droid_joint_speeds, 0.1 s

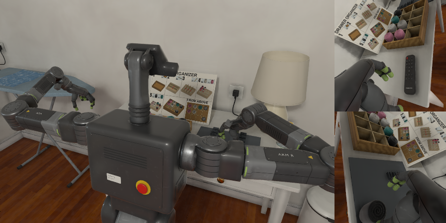R joints 92 82 -78 133 89 -57 5, 386 -234 118, 0 0 -100, 68 73 0, 74, tips 15 2 125, 24 91 125, 6 92 126, -10 40 66, -22 39 60. L joints 97 97 -76 85 122 -84 -61, 375 545 167, 1 0 -100, -64 77 -1, 61, tips 15 -9 125, 24 -85 126, 6 -85 126, -10 -40 66, -21 -39 60. Torso joints 184. Camera -473 -321 738, 80 35 -48, 38 -92 -4

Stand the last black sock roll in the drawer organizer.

[-0.05, 0.13, -0.02, 0.01, 0.04, 0.07, -0.14, 0.22, 0.000, 0.000, 0.000, 0.000, 0.000, 0.000, 0.000, 0.000, 0.000, 0.000, 0.000, 0.000, 0.000, 0.000, 0.000, 0.00, 0.00, 0.00, 0.00, 0.00, 0.00, 0.00, 0.36, 0.000, 0.000, 0.000, 0.000, 0.000, 0.000, 0.000, 0.000, 0.000, 0.000, 0.000, 0.000, 0.000, 0.000, 0.000, 0.000]
